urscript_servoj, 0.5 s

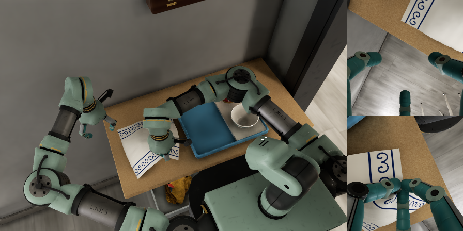R joints 98 -13 -89 89 -116 108 127, 357 175 84, -3 0 -100, -50 87 2, 0, tips 0 -15 144, 4 -2 145, -4 -1 145. L joints 102 55 -86 92 -129 122 -125, 525 363 146, 9 0 -100, -50 -87 -4, 75, tips 0 45 147, 39 -23 146, -39 -23 146. Torso joints 247. Base. Camera -74 246 1006, 53 -15 -84, -35 -94 -5
servoj([1.7051, -0.2222, -1.5473, 1.5487, -2.0206, 1.8929, 2.2125]) # right
rq_move(255) # right
set_thumb([0.000, -0.015, 0.144]) # right
set_index([0.004, -0.002, 0.145]) # right
set_middle([-0.004, -0.001, 0.145]) # right
servoj([1.7722, 0.9665, -1.5092, 1.6033, -2.2429, 2.1345, -2.1889]) # left
rq_move(121) # left
set_thumb([0.000, 0.045, 0.147]) # left
set_index([0.039, -0.023, 0.146]) # left
set_middle([-0.039, -0.023, 0.146]) # left
set_torso([0.247])
set_base([0.000, 0.000, 0.0000])

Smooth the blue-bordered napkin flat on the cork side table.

rq_move(188) # right
set_thumb([0.000, 0.008, 0.129]) # right
set_index([-0.032, -0.018, 0.110]) # right
set_middle([0.031, -0.018, 0.111]) # right
servoj([1.7125, 0.8127, -1.4727, 1.5884, -2.2665, 2.0717, -2.0212]) # left
rq_move(95) # left
set_thumb([0.000, 0.053, 0.147]) # left
set_index([0.045, -0.026, 0.146]) # left
set_middle([-0.045, -0.026, 0.146]) # left
set_base([0.000, 0.000, -0.0003])
